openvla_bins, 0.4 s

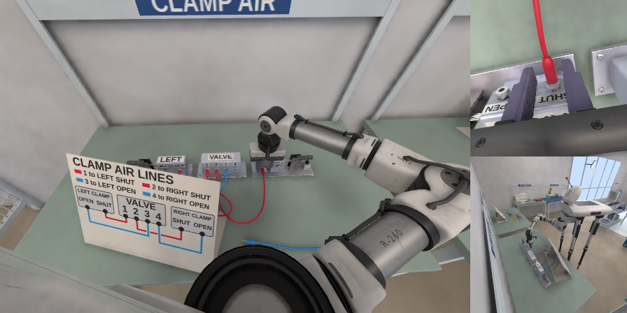R 106 46 685, 0 66 75, -100 3 -3, 28. Base. Head 16 49. Camera 625, 0 -66 -76

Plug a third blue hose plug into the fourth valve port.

124 137 106 128 85 79 66 128 128 128 128 128
